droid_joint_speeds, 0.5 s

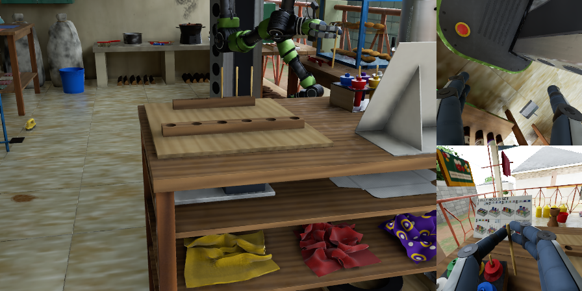R joints 5 -1 112 61 -42 37, 678 -224 1050, 98 -17 -5, -17 -99 0, 3, tips 0 -11 145, 12 9 147, -12 10 147. L joints 21 -19 60 0 -105 0, 37 206 525, -38 -14 -91, -86 -31 41, 126, tips 0 75 145, 12 -74 147, -12 -74 146. Torso joints 608. Base. Camera 1647 -1392 1179, -76 55 -33, 59 81 1

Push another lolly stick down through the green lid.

[-0.49, 0.26, -0.36, -0.34, 0.39, 0.25, 1.00, 0.000, 0.000, 0.000, 0.000, 0.000, 0.000, 0.000, 0.000, 0.000, 0.00, 0.00, 0.00, 0.00, 0.00, 0.00, 0.00, 0.000, 0.000, 0.000, 0.000, 0.000, 0.000, 0.000, 0.000, 0.000, 0.000, 0.000, 0.000, 0.000]
